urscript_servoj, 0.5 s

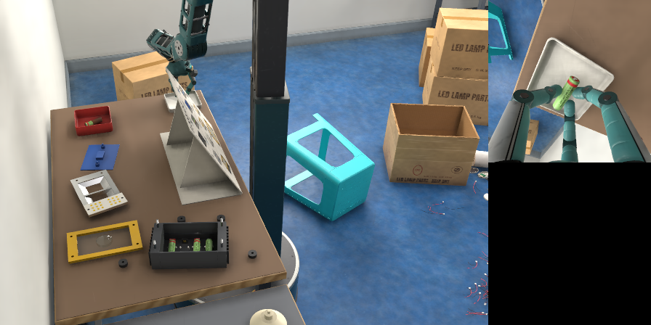R joints 59 11 70 -38 -94 -71, 193 -321 45, 0 0 -100, 97 22 0, 18, tips 0 -23 152, 12 7 151, -13 8 151. Torso joints 844. Base. Camera 59 1643 1117, -5 -81 -58, -100 6 0
servoj([1.0356, 0.1966, 1.2201, -0.6586, -1.6444, -1.2333])
rq_move(224)
set_thumb([0.000, -0.023, 0.152])
set_index([0.012, 0.007, 0.151])
set_middle([-0.013, 0.008, 0.151])
set_torso([0.844])
set_base([0.000, 0.000, 0.0000])

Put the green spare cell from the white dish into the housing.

servoj([0.8598, 0.1686, 1.5160, -0.7062, -1.7850, -1.4890])
rq_move(249)
set_thumb([0.000, -0.016, 0.150])
set_index([0.010, 0.002, 0.149])
set_middle([-0.013, 0.005, 0.150])
set_base([0.000, 0.000, -0.0002])
